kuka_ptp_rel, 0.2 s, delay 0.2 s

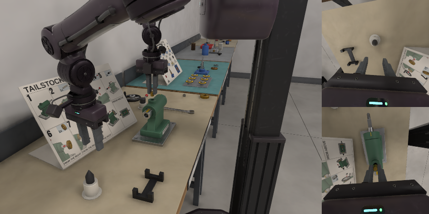R joints 92 20 -115 122 -68 -11 118, 304 -51 201, 0 0 -100, -95 31 0, 12. L joints 71 57 -94 97 -69 -7 9, 439 263 152, -4 -10 -99, 88 -48 1, 43. Torso joints 931. Base. Camera 212 817 494, 6 -92 -38, -100 -7 0

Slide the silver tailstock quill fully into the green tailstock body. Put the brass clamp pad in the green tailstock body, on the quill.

R: PTP_REL {A1 0.00, A2 -0.02, A3 0.00, A4 0.04, A5 -0.02, A6 -0.03, A7 0.07}
R: GRIP(0.0)
L: PTP_REL {A1 -1.09, A2 -0.85, A3 -0.72, A4 -1.69, A5 1.47, A6 -1.29, A7 -1.32}
